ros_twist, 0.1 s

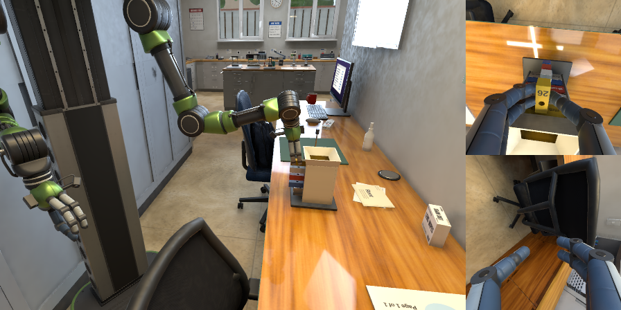R 301 -193 168, 74 16 -66, 63 18 75, 42, tips 0 -30 145, 12 29 147, -12 29 147. L 496 529 167, 21 6 -98, -53 85 -6, 13, tips 0 14 145, 12 -16 146, -12 -16 147. Base. Camera 939 -296 600, -63 66 -41, 73 68 -1

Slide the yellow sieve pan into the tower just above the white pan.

right_twist: {linear: {x: 0.000, y: 0.000, z: 0.000}, angular: {x: 0.00, y: 0.00, z: 0.00}}
right_gripper: {position: 0.042}
right_thumb: {thumb_x: 0.000, thumb_y: 0.000, thumb_z: 0.000}
right_index: {index_x: 0.000, index_y: 0.000, index_z: 0.000}
right_middle: {middle_x: 0.000, middle_y: 0.000, middle_z: 0.000}
left_twist: {linear: {x: 0.001, y: -0.004, z: 0.013}, angular: {x: 0.00, y: 0.00, z: 0.00}}
left_gripper: {position: 0.000}
left_thumb: {thumb_x: 0.000, thumb_y: 0.112, thumb_z: 0.080}
left_index: {index_x: 0.000, index_y: -0.104, index_z: 0.066}
left_middle: {middle_x: 0.000, middle_y: -0.127, middle_z: 0.078}
cmd_vel: {linear: {x: 0.000, y: 0.000}, angular: {z: 0.00}}
